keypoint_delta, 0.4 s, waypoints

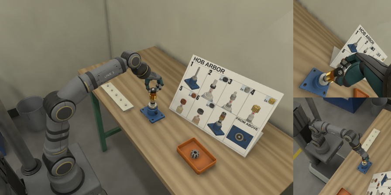R 38 620 784, 0 100 0, 93 0 36, 24, tips 11 20 104, 20 57 105, 5 57 105. Base. Camera 781, 1 65 76, 100 -1 0

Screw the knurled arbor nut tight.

R500500502512500515488500485t502509499i499496499m500496499 B501500499
